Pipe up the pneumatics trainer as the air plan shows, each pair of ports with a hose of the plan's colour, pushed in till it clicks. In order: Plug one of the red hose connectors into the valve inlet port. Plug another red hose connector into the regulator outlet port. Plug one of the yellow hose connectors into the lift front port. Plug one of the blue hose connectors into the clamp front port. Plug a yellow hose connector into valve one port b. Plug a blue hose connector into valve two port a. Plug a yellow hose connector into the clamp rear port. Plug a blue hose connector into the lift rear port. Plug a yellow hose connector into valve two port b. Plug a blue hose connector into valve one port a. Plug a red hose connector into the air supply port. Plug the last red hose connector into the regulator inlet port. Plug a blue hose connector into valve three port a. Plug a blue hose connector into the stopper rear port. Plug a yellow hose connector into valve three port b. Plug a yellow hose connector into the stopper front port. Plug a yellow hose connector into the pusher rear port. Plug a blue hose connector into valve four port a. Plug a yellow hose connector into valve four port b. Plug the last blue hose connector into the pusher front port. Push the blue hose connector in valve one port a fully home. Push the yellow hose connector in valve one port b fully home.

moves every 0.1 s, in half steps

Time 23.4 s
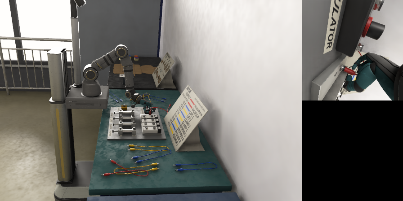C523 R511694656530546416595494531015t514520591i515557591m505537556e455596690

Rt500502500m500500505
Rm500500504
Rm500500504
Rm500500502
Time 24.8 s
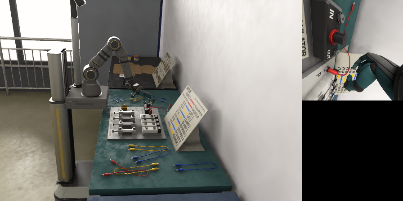C523 R509681665524556421596495526013t514522591i514558591m505537562e442583690

R522482521547516513500
R528488525547516513500
R533492532549514512500
R539496536549514512500
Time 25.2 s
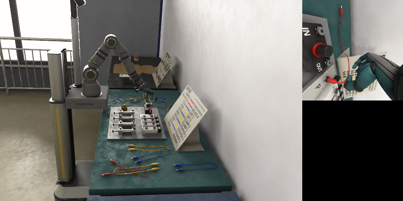C523 R513680669514575436599496517013t514522591i514558591m505537562e438579687

R543500540550514509500
R547504545551516507500
R549508549551516507500
R552510552550514505500
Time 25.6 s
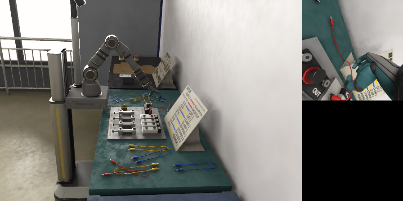C523 R520682677505590457600498507013t514522591i514558591m505537562e439580686

R553512553550514505500
R556514554551514502500
R556516554551514502500
R556520554550514500500
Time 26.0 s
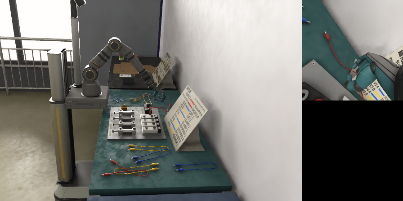C523 R527684685501598478600499500013t514522591i514558591m505537562e444584684

R556522554550514500500
R553524553551514498500
R552526552551516498500
R549528549550516496500
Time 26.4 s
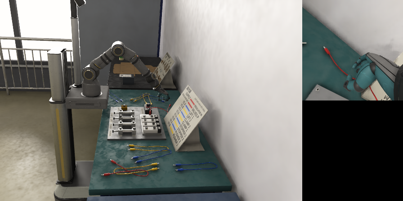C523 R536688696501600508600500491013t514522591i514558591m505537562e450590679

R546528548550516496500
R542530543550514494500
R541530539551514491500
R535532535551514491500
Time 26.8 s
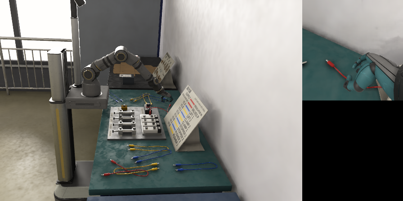C523 R543693703505594533599500483013t514522591i514558591m505537562e456597675

R530534531550514490500
R523532523546514491500e525542507
R518528516542512491500e522538506
R513526510535512491500e517534499
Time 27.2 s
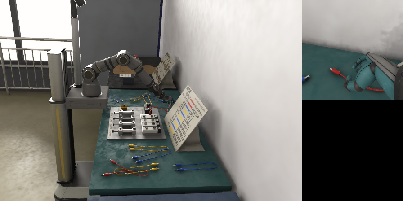C523 R546697708512583554597501477013t514522591i514558591m505537562e460603676

R509524505527510493500
R506518504517506495500
R503510501
hold
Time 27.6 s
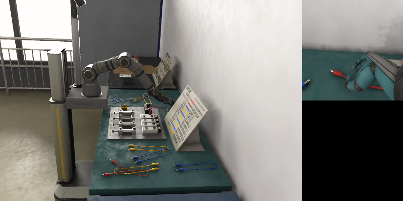C523 R548700709516577562596501473013t514522591i514558591m505537562e462607676

hold
hold
R506510524
R511522547499502498500
R515530561
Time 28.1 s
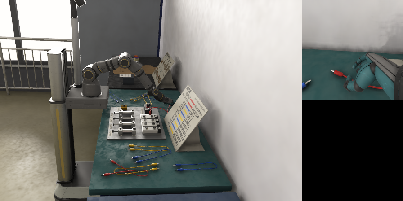C523 R548701711517577562596501473013t514522591i514558591m505537562e463609678

R516532558
R511536541497502499500
R507536525
R504528514
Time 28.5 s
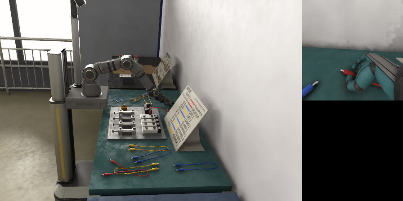C523 R550707719518577561596500472013t514522591i514558591m505537562e465614685

hold
hold
hold
hold
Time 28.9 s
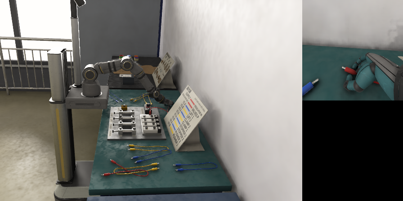C523 R550708720518577561596499472013t515522590i514558591m505537562e465616687

Rt500504500i500495500
hold
Rt500504500
Ri501495500
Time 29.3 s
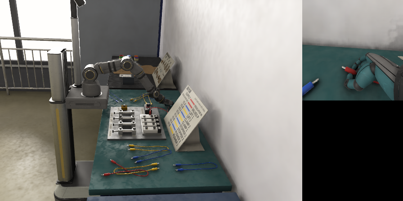C523 R550709720518578561596500472007t515525590i515553591m505537562e465616687

Ri501495500
Rt499502500
Rt499503500i500495500
Ri500495500
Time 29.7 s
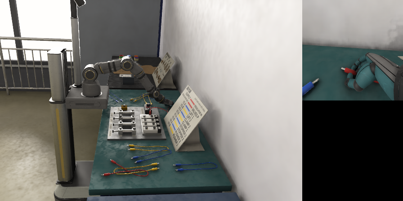C523 R550708720518578561596500472003t515527591i515548592m505537562e465616687

Rt500502499i501497499
Rt501510495i502490494m500500498
Rt502518490i504483488m500500497
Rt502518490
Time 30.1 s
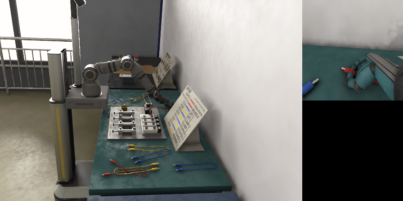C523 R550709720518578560596500472001t515528590i516546591m505537560e465616687

Rt501514493i503488492m500500497
Rt500509496i501492496
Rm500500497
hold
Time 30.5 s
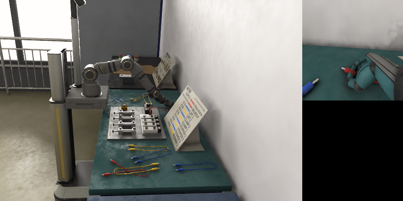C523 R550709720518578561596500472001t515528590i515546591m506537557e465616687

Rm500500497
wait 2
R499470498498500501500m500501498
R496438495494498502500
R492406491483496505500
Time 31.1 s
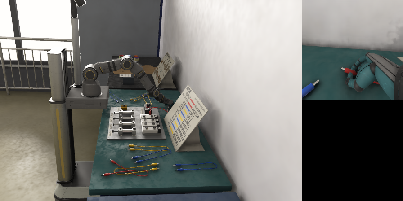C523 R550706720518578560596500472002t515528590i515546592m506538553e464613687

R487394484469492509500
R481394480459490511500t501510495i502491494
R477400473451488512500t501512494i502489493
R471408469448488511500t502514493i503487492e457430475
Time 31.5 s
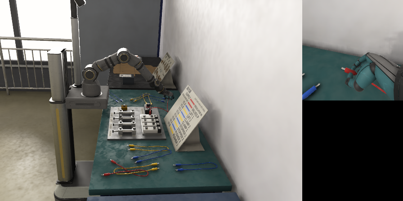C523 R548691717511588546597500476002t515528590i516546591m506538553e458600684

R467416464448488511500t502516491i503486490e455438482
R461424460448488511500t503518490i503484489
R458430457448488511500t503519488i504483487
R455438452448488511500
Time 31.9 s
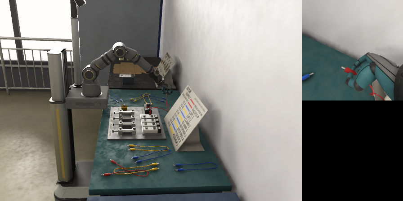C523 R542679710504598521598499483001t515528590i516546591m506538553e451591682

R452444449446488510500
R451452447447488507500i504483488
R449458448447488507500
R449468446447488507500
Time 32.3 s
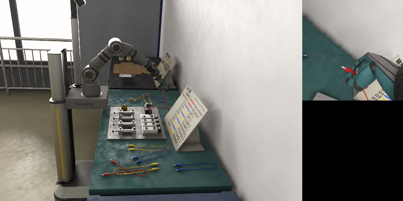C523 R535672703500600496599499488001t515529590i516546591m506538553e444584683

R448474444447488507500
R448482444446490506500
R446488445447490503500
R449496446447490503500
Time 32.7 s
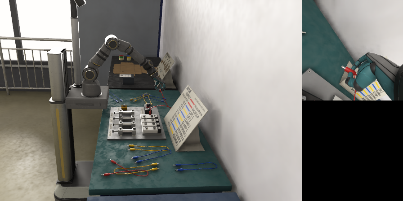C523 R526667692498594465600500495001t516529590i516546591m506538553e439580685

R449502448446488501500
R453510451446488501500t502517490i504484489
R454516452446488501500t501515491i503486490
R457524455448488500500t500511495i502489494m500500499
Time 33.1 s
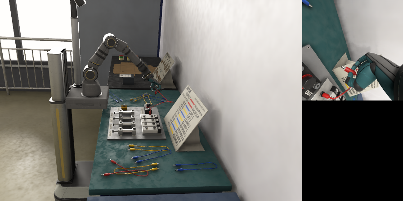C523 R519668684501580440600500501001t516529590i516546591m506538553e436578687

R459530459447488499500t501508496i502492495
R463538464446488497500t501508496
R467544468448490496500
R474550474450490495500
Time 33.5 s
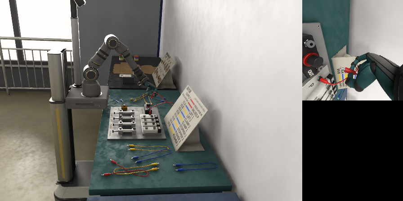C523 R513673677506561421600500508002t515528590i519546591m506538552e439581691

R480554478455490495500
R485560485466492497500
R488560488478494499500
R492546492
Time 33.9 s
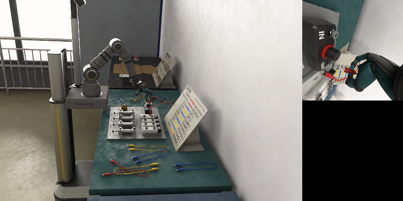C523 R510681674511543410599500512002t514528590i519546591m506538552e446588696

R496528495
hold
Rt503509496i499491495m500500501
hold
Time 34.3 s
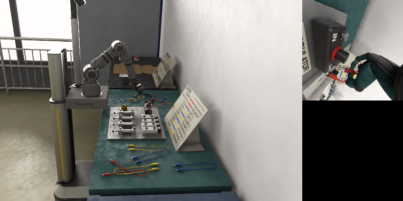C523 R510684673511541410599500513002t515528590i519546591m506538552e448591698

hold
hold
hold
hold
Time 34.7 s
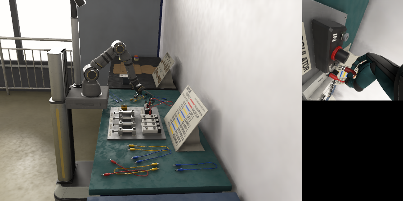C523 R510684673511541410599500513002t516528591i517546591m506538553e448591698

hold
R502502499499500492500
R502504499498500486500
R502506499497500482500
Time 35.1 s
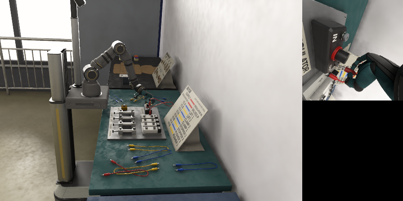C523 R510685673512541409599498512002t516528591i517546591m506538553e449592698

R502506499497500484500
R502506499
hold
R500502500499500498500
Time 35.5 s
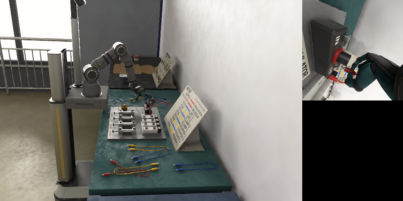C523 R510685673515539409599491512002t516528591i517546591m506538553e450594700

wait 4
R501500497
hold
R501502497
R501504497
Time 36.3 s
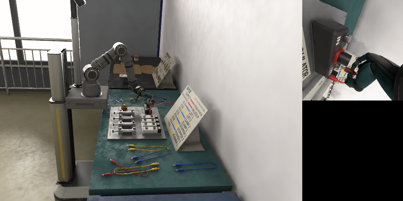C523 R510686673515538409599491512002t516528591i517546591m506538553e451594700

R501506497
R501506497
R499506498
R500506500
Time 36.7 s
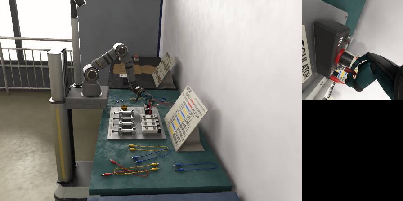C523 R510687673515538409599491512002t516528590i517546591m506538553e451595700

hold
R500504500
hold
hold
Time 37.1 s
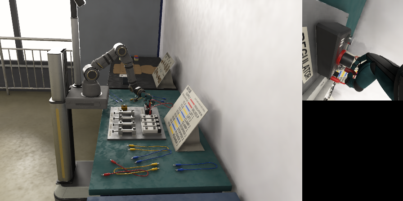C523 R510687673515538409599491512002t516528590i517546591m506538553e451596700

Rt503511495
Rt503513494i501489494
Rt503514492i501487492
R501500497t504518489i503484489
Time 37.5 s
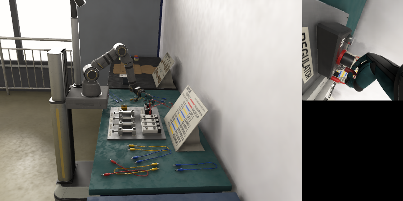C523 R510687673515538409599491512002t516528590i516546591m506538553e451596700

R503500497501500502500t504520488i504483488
R503502497t504521487i504483487
R504506498i504483488
R502512499
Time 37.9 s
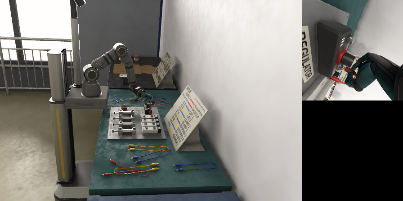C523 R510688673515539409599492512001t516528590i516545591m506538553e451596700

R502516499
R502518499
R502518499
R502518499
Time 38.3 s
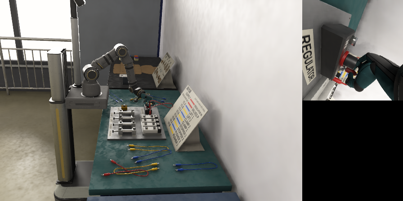C523 R510689673515539409599492512001t515528590i516546591m506538553e452597700

hold
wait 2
R501504497
R501500497
R501496497
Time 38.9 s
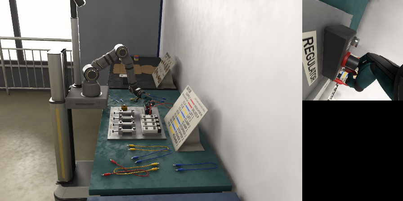C523 R510690673515539409599492513001t515528590i516546591m506538553e453598700

R501494497
R501494497
hold
hold
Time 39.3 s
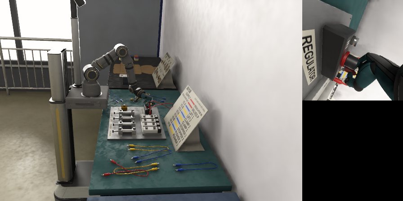C523 R510689673515539409599492513001t517528590i516545591m506538553e452597700

R502496499
hold
hold
R499500498500500500500
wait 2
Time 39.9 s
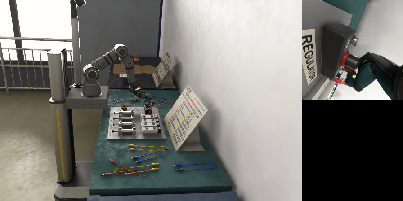C523 R510689673515539409599492513001t517528590i516545591m506538553e452597700

hold
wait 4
Rt502515492i503487492
R502498499t501505498i501496498
Rt500499500i500501500
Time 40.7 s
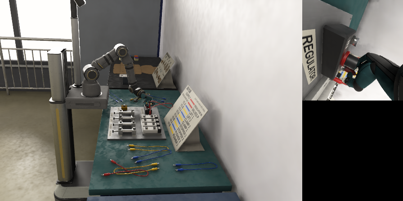C523 R510689673515539409599492513002t517527591i516546592m506538553e452597700

Rt500499500
R502498499t500498500i500501500
Rt500498499i499502499
Rt500494501i499508500m500499502
Rt498492500i498511499m500499505
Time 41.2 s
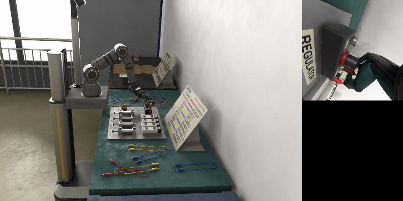C523 R510689673515539409599492512008t517524590i515550591m506538553e452597700

Rt498495500i499508500
Rt498500499m500500505
Rt499503500m500500505
hold
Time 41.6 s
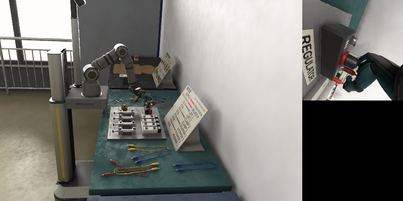C523 R510689673515539409599492513015t515520590i514558591m506537559e452597700

hold
hold
R496480517m500500501
R495460535502500499500
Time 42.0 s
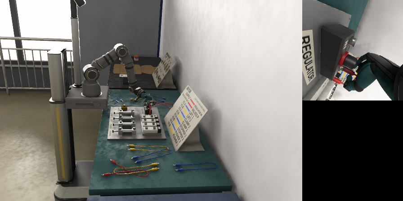C523 R510688674515539409599492513013t514522591i514558591m506537562e452597700

R492432547504494500500
R491418545509488501500
R491428534515478505500
R492450521522468506500
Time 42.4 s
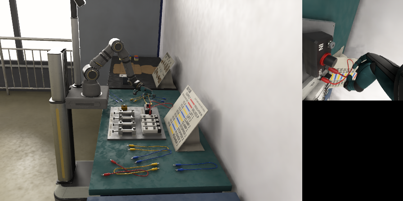C523 R509678681519542411598492517013t514522591i514558591m506537562e444588699

R490472513525462509500
R491486510528458510500
R488492514527458512500
R487494516527458512500
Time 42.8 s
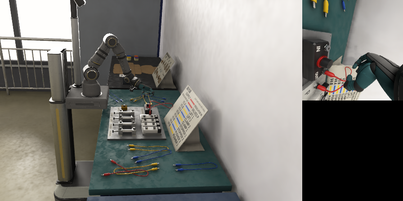C523 R508675684536556426592493539013t514522591i514558591m506537562e436579693

R486496519526456515500
R485496521524456516500
R485498526523456518500
R484500529524456520500
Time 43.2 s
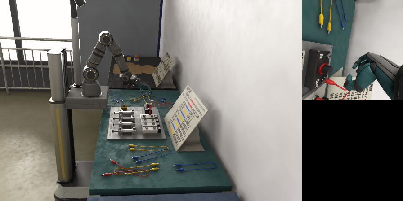C523 R506675688546568443581494559013t514522591i514558591m506537562e428575687

R483504531522456521500
R482504534520456522500
R483506536518456523500
R482508540519456524500
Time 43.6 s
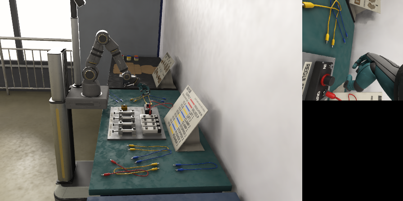C523 R503676695549579463566494575013t514522591i514558591m506537562e424573683

R482510540517456525500
R483510542515456526500
R484510544514456527500
R482512545512456528500
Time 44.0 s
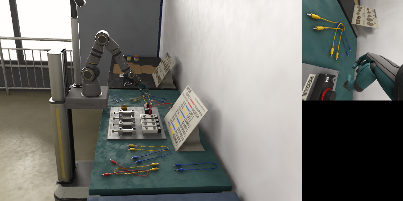C523 R501678702545587480547496588013t514522591i514558591m506537562e425573679

R483514546510456528500
R484514548510456528500
R482516549508456529500
R482518549506454530500
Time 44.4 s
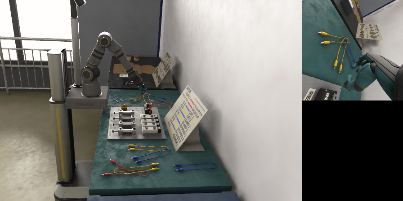C523 R498680710534594494526496596013t514522591i514558591m506537562e429575675

R480518550504454531500
R482520549503454532500
R482520549500456530500
R482520549497456529500
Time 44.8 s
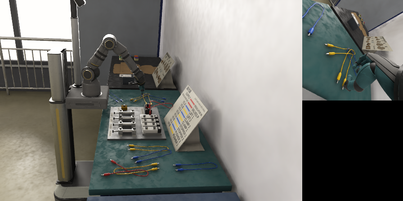C523 R494683718519598502503497600013t514522591i514558591m506537562e436578676

R482520549497456529500
R484520548495456530500
R485522547493456529500
R485522547493456529500
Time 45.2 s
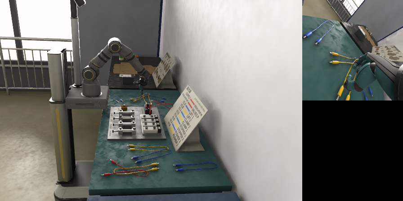C523 R491686726503600502480499598013t514522591i514558591m506537562e445584680

R485522546490456528500
R486522545489456526500
R488522542488456527500e542558563
R488522542487458525500e535560577
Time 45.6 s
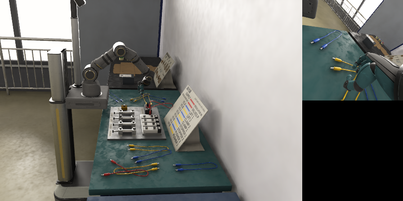C523 R489690733489599496458499591013t514522591i514558591m506537562e452592687

R489522540485458526500e526564587
R488522538484456524500e519570592
R489522535483456522500e515578591
R490522533481456521500e509584587
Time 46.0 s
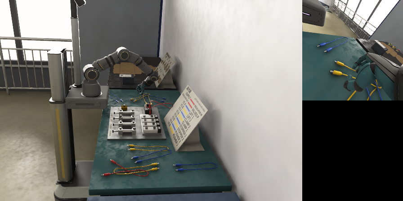C523 R487693738478596484438499578013t514522591i514558591m506537562e456603701

R491520530480456519500e503590584
R492520527480456519500e503598573
R492518523479458518500e499598559
R493518518480462515500e501600549
